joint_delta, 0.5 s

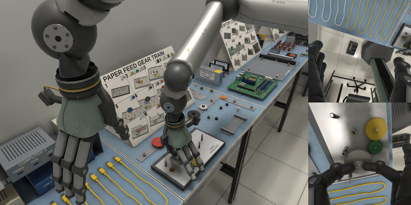R joints 102 -3 -119 92 -61 14 27, 446 53 854, -6 -3 -100, -93 37 5, 11, tips 0 -17 128, 23 83 143, 0 12 130, -23 92 138. L joints -18 145 19 113 -56 42 -125, 474 341 1121, 0 0 -100, 0 -100 0, 126, tips 0 76 145, 23 -74 147, 0 -74 147, -23 -74 147. Torso joints 728. Base. Camera 233 533 1426, 44 -71 -55, -87 -49 -5

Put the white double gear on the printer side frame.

R491497494493504494497489t500502499i500500500m500496498r500500500 B500500500
